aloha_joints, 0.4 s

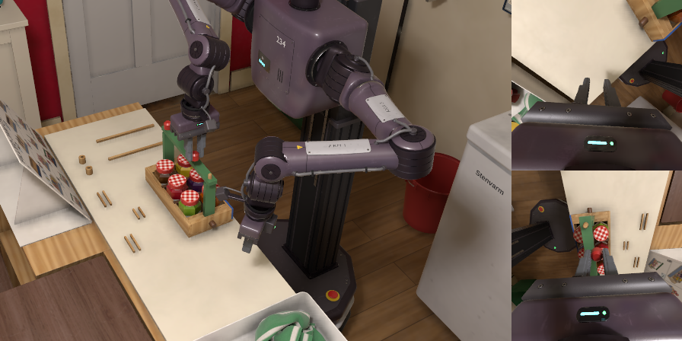R joints 120 -3 -107 93 -70 29 -84, 408 87 236, 0 0 -100, 100 0 0, 21. L joints 108 81 -114 116 -77 8 -105, 393 334 139, 1 -18 -98, -76 -64 11, 26. Torso joints 690. Base. Camera 1030 1237 1280, -44 -63 -64, -85 53 7
[1.886, 1.405, -1.986, 2.021, -1.348, 0.140, -1.826, 0.23, 2.097, -0.045, -1.863, 1.617, -1.228, 0.510, -1.473, 0.19, 0.690, 0.000, 0.000, 0.000]

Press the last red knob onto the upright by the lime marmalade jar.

[1.885, 1.401, -1.986, 2.021, -1.346, 0.140, -1.823, 0.23, 2.125, -0.187, -1.865, 1.534, -1.178, 0.555, -1.394, 0.00, 0.690, 0.000, 0.000, 0.000]
